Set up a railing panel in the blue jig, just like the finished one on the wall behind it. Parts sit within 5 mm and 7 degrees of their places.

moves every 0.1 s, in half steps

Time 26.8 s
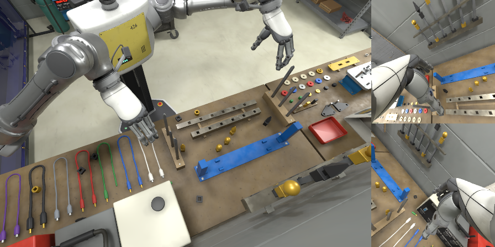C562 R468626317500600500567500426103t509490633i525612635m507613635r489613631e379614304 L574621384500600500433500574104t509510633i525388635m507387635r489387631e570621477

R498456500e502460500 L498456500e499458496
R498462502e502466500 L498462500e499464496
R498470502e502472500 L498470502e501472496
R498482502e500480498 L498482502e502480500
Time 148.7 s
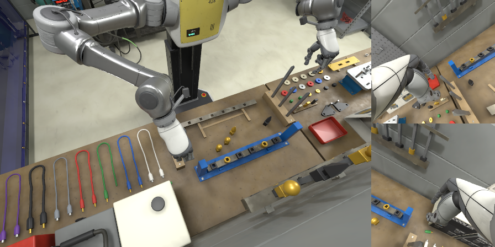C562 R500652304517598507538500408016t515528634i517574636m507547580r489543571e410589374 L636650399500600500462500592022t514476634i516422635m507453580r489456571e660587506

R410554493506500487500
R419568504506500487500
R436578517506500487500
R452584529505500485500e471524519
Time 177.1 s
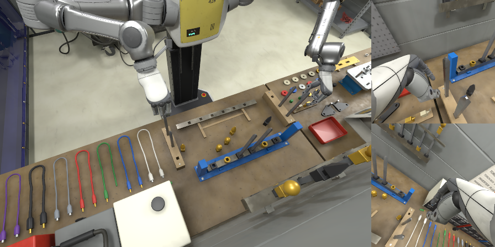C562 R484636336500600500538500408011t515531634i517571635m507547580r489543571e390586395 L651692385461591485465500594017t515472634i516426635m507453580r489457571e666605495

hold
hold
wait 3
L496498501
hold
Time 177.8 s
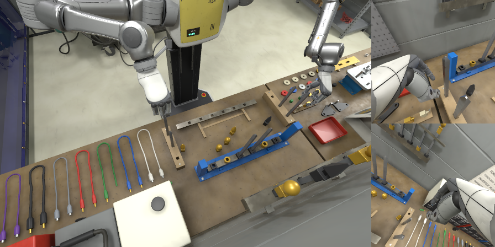C562 R484636336500600500538500408011t515531634i517571635m507547580r489543571e390586395 L651693385460591485465500594017t515472634i516426635m507453580r489457571e666605495

L496498501
hold
hold
L496500503
L488502500500498500500
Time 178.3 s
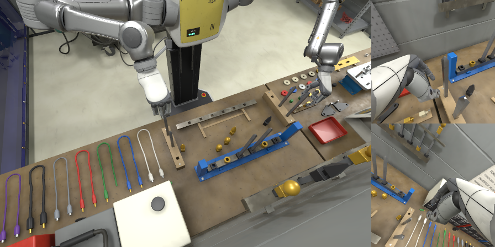C562 R484636336500600500538500408011t515531634i517571635m507547580r489543571e390586395 L650693385460591485465500594017t515472634i516426635m507453580r489457571e666605495

L481506495500496500500
L477508494
L474508492500498500500t500499500i500501500
L476506492t501496500i500504500
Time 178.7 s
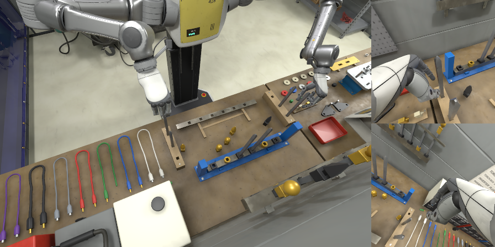C562 R484636336500600500538500408011t515531634i517571635m507547580r489543571e390586395 L646695383461591485463500593016t515472634i516427635m507453580r489457571e667610494

L481506495
L485504496t501496500i500505500
L489502498t500497500i500505500
L492500499t500497500i500505500
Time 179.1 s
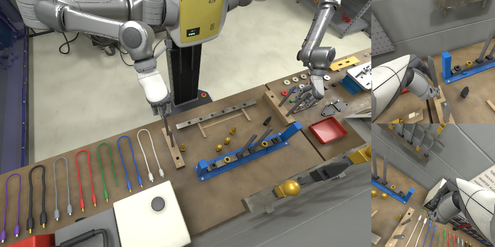C562 R484636336500600500538500408011t515531634i517571635m507547580r489543571e390586395 L643696382461591484462500593009t516467634i517432635m507453580r489457571e667612493

Lt500497500i500505500
Lt501497500i501505500
Lt501497500i501505500
Lt501497500i501505500
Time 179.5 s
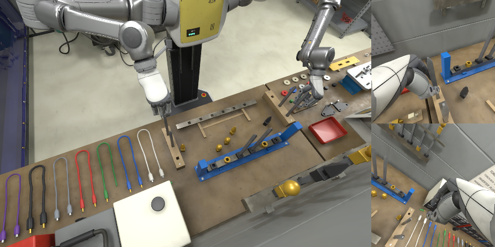C562 R484636336500600500538500408011t515531634i517571635m507547580r489543571e390586395 L642696382461591484462500593003t516464634i517438636m507453580r489457571e667613493

Lt500501500i500501499
Lt501488496i502513495m500500499r500500499
Lt502476491i504524489m500500497r500500497
Lt504468486i506531484m500500496
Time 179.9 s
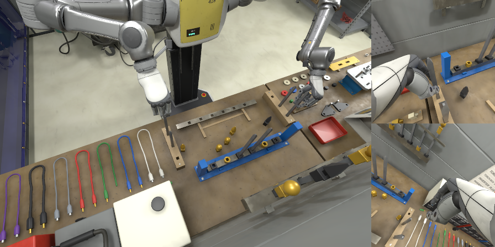C562 R484636336500600500538500408011t515531634i517571635m507547580r489543571e390586395 L642696382461591484462500593000t516463634i518440635m507453579r489456570e667613493

Lt504469486r500500497
L496494503t503469486m500500497r500500497
L496476503t504469486m500500497r500500497
L498454500t504469486m500500497r500500497
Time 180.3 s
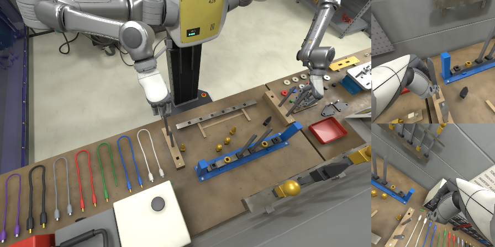C562 R484636336500600500538500408011t515531634i517571635m507547580r489543571e390586395 L642695382461591484462500593000t517462634i518441635m507453574r489456566e667612493

L498432500t504469486m500500497r500499497
L496416499t504469486m500500497r500499497
L489416494t504469486m500500497r500499497
L481424485t504469486m500500497r500499498e492458489
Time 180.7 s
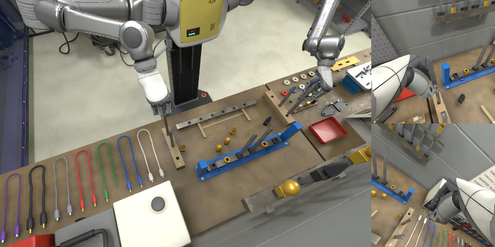C562 R484636336500600500538500408011t515531634i517571635m507547580r489543571e390586395 L642679381461591484462500593000t517462633i518441635m507453571r489455562e665602495

L469440471t504469486m500499497e495474472
L458454457t504469486r500498499e496486454
L446472444t504469486m500499499e497500438
L438484436t504469486e497508423
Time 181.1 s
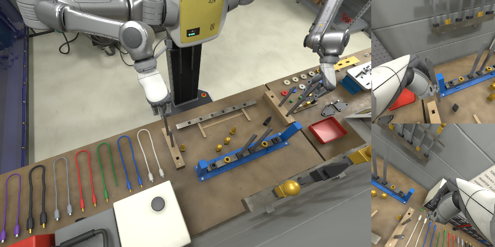C562 R484636336500600500538500408011t515531634i517571635m507547580r489543571e390586395 L633669372461591485462499593000t517462633i518441635m507452568r489453560e664598487

L435492432t504469486e494514416
L435498430t504469486e489516411
L435506428t504469486e487524411
L435510428t504469486e480528406
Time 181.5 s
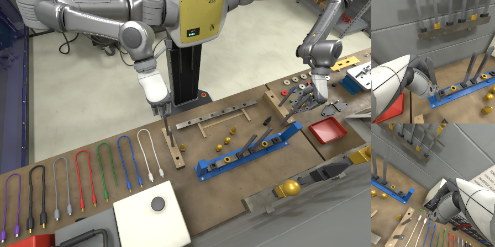C562 R484636336500600500538500408011t515531634i517571635m507547580r489543571e390586395 L619669356461591485463499593000t517462633i518441635m507452568r489453560e662601468

L437516432t504469486e476532411
L440520435t504469486e474532417
L450524444t504469486e473532428
L458526457t504469486e476530441
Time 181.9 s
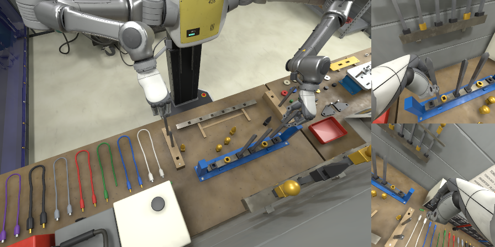C562 R483636336500600500538500408011t515531634i517571635m507547580r489543571e390586395 L606674342461591485463499593000t517462633i518441635m507452568r489453560e656607451

L473522472t504469486e483526460
L486516488t504469486e490520477
L497508496t504469486e496514490
Lt504469486e497512492
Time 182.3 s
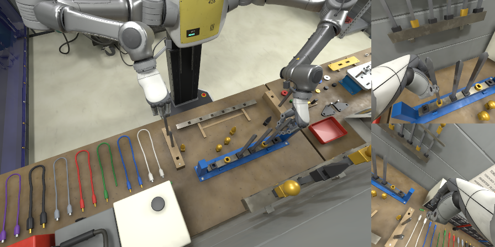C562 R483636336500600500538500408011t515531634i517571635m507547580r489543571e390586395 L601679337461591485462499593000t517462633i518441635m507452568r489453560e654611445

L501498504t504469486
Lt504469486
Lt504469486
Lt504469486
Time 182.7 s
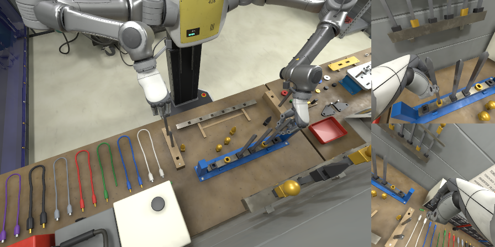C562 R483636336500600500538500408011t515531634i517571635m507547580r489543571e390586395 L601679337461591485462500593000t517462633i518441635m507452568r489453560e654612445

Lt504469486
Lt504469486
Lt504469486
L503496504t504469486
Lt504469486
